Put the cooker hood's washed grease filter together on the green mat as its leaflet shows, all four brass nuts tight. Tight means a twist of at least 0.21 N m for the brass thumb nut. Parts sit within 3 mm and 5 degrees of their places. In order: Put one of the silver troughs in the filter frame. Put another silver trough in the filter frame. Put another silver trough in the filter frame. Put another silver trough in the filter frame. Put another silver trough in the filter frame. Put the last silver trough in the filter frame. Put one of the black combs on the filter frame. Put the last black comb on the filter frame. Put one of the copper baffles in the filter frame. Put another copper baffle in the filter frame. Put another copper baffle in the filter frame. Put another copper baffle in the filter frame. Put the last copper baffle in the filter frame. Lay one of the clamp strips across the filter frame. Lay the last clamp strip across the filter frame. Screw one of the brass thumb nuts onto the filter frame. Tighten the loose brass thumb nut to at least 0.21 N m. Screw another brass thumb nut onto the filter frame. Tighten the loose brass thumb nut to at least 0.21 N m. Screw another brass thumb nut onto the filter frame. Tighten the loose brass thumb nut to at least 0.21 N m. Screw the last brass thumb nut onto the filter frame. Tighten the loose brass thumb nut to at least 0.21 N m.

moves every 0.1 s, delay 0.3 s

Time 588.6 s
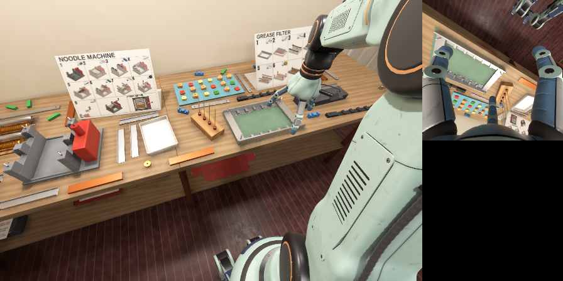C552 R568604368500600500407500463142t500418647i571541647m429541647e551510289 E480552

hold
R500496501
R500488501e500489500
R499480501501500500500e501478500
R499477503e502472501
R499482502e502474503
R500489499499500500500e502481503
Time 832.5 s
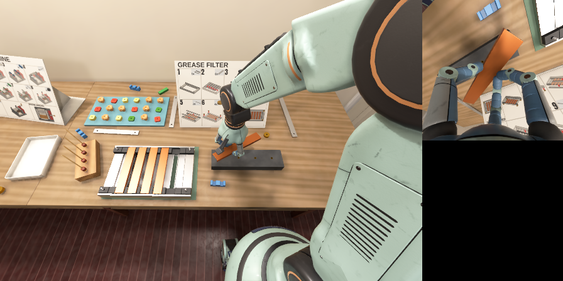C557 R517637337501600503448498586022t500473646i506514641m496514640e542511281 E500557

R442516482500472500500
R443515483500472500500
R443516482500472499500
R447516483500474499500i479479479m518475479
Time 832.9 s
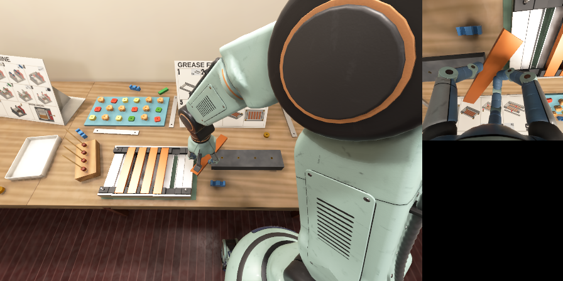C557 R490645328502600504415500552022t500473646i506514641m496514640e528515285 E500557

R452516484500476499500
R466516489500482500500
R480516493500488500500
R491510497500493500500
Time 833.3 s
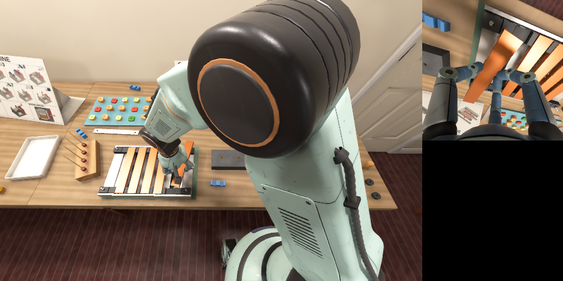C557 R467652320503600505401502514022t500473646i506514641m496514640e513522285 E500557

hold
R500500500500500501500
hold
R500501500500500501500
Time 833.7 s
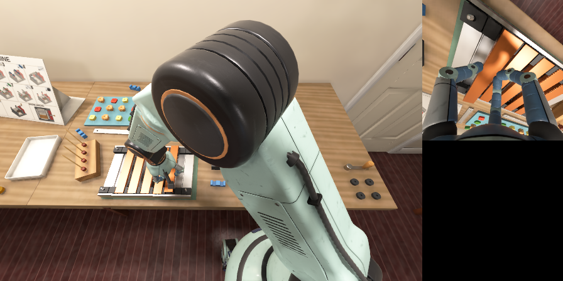C557 R460657317503600505400503498022t500473646i506514641m496514640e505528285 E500557

R501502501500501506500
R502504501500502511500
R502508501500501508500
R501511501
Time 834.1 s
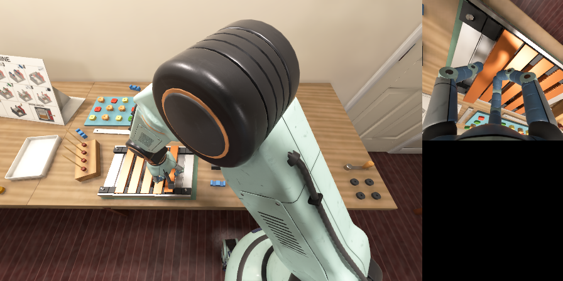C557 R459658317501600505400501498022t500473646i506514641m496514640e505528286 E500557

R500510501
R499507500
R500504500i480478479m518474478
R501503500
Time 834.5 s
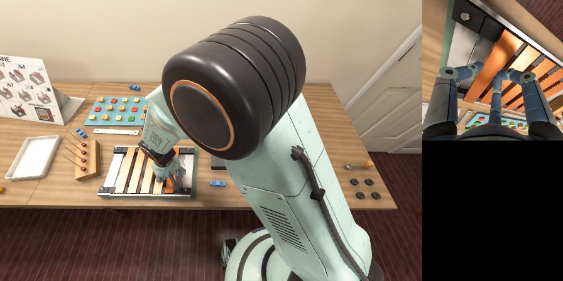C557 R460662318492600505400492500022t500473646i506514641m496514640e507528287 E500557

hold
hold
hold
Rt500519493i488489491m512487490
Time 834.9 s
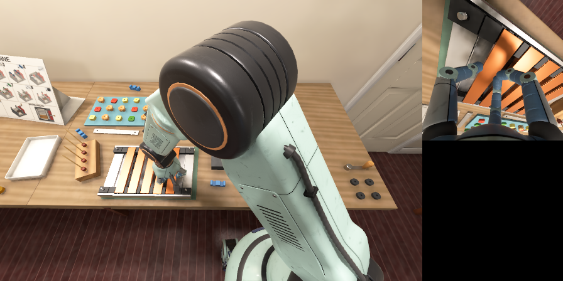C557 R460664318492600505400492500022t500473646i506514641m496514640e505529288 E500557

Rt500500499i499500500m501500500
Rt500498500i502501500m498501500
R499501500t500496500i503502500m497502500
Rt500493500i511504502m488504502
Rt500492501i515505504m485505504
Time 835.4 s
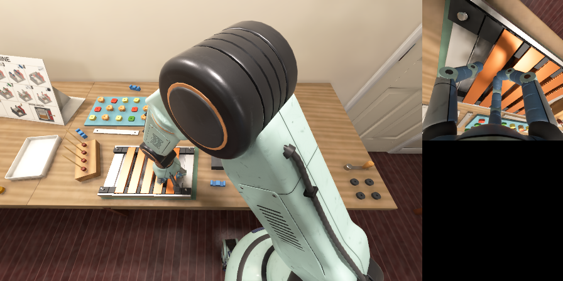C557 R460663318492600505400492500023t500472646i506514641m495514641e505529288 E500557

Rt500497500i516501504m484501504
Rt500503500i512500503m488499503
Rt500504500i510501503
R500500500i508501502m496500501
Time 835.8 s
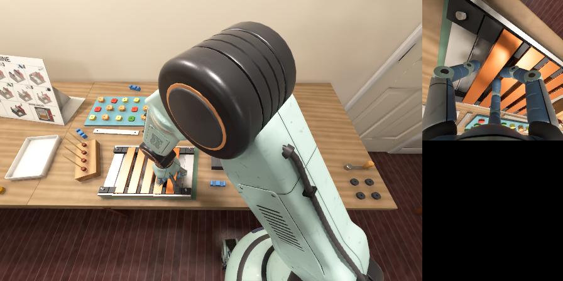C557 R460664318492600505400492500039t500465646i516517643m485517643e505529288 E500557

R500499500i507501502
R500498500m498500501
R500495500
R500491500i500501500
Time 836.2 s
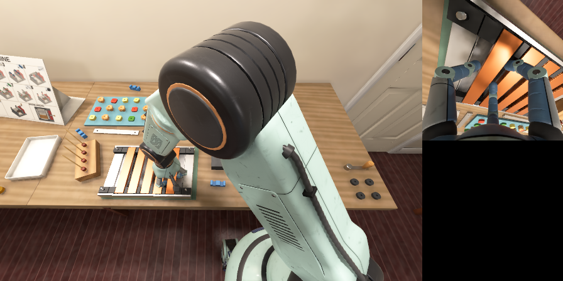C557 R460664318492600505400492500049t500467646i529516646m473517646e505529288 E500557

R500483500i497500499
R500472500i496500499
R500468500
R500472500
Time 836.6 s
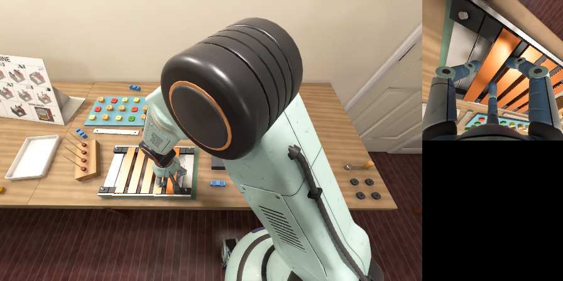C557 R460662318492600505400492500053t500467646i533517648m471517647e506528287 E500557

R500481500
R500492500
hold
hold
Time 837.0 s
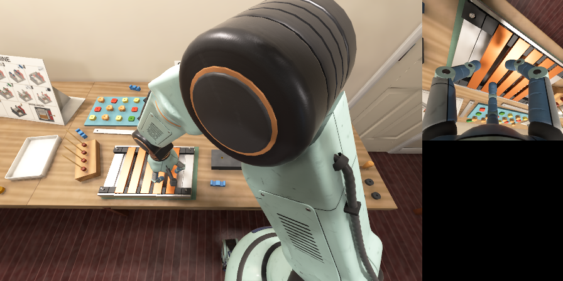C557 R460649318492600505400492500051t500467646i529517647m471517647e512521283 E500557

Rt500499501
Rt500493503i505503502m494503502
Rt500478504i519511504m480511504
Rt500463502i533519502m467519502
Rt500464498i534520497m466520497
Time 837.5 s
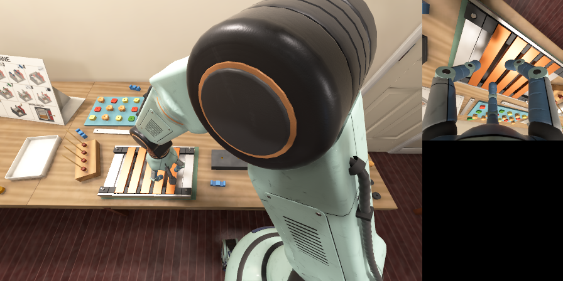C557 R460647318492600505400492500051t500466647i529517647m471517647e513520282 E500557

Rt500474496i524514496m476514496
hold
hold
hold
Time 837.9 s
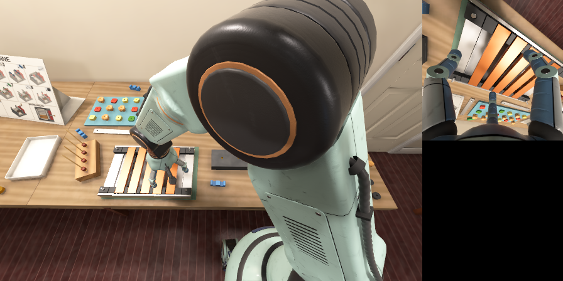C557 R460647318492600505400492500121t500431650i559534650m441534650e513520282 E500557

hold
R513495503t500511500i490494500m510494500
R528489507t500512500i489494500m511494500
R542482510t500510499i492495499m508495499
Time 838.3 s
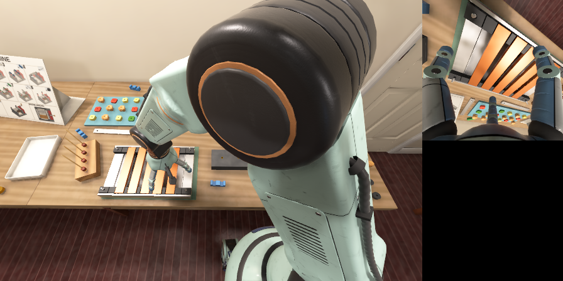C557 R460647318492600505400492500142t500418647i571541647m428541647e513520282 E500557

R551479512499500499500t500506499i492495499m507496499
R556477513t500505499i491495499m509495499
R555477514500499498500t500505500i491495500m509495500
R556478515t500506500i490494500m510494500
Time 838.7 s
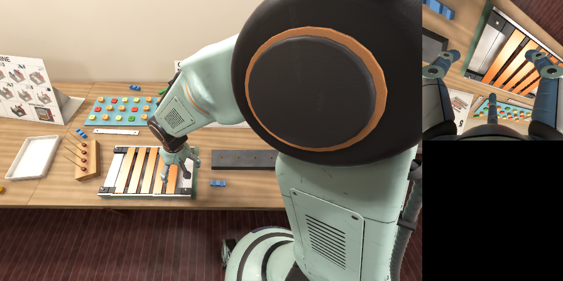C557 R473641321492600505400492499123t500431647i560535647m440535647e521516281 E500557

R555480516499499498500t500507500i490494500m510494500
R556482517t500508500i490494500m510494500
R556483519t500508500i490494497m510494498
R556485522500500498500t500508500i490494493m510494494
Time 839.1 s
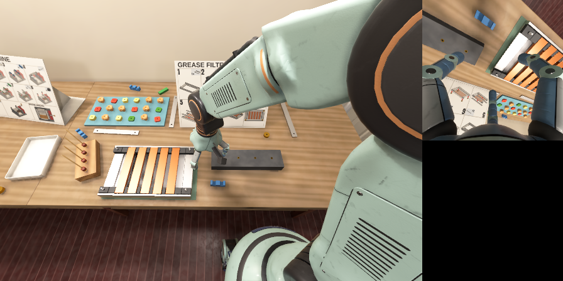C557 R497632328493600504400493498100t500438647i548528647m451528647e537509276 E500557

R556487524t500508500i490494490m510494490
R556490527499499498500t500508500i491495489m510494488
R554493528t500512494i496498494m504498494
R554496531t500512490i497498496m503498496
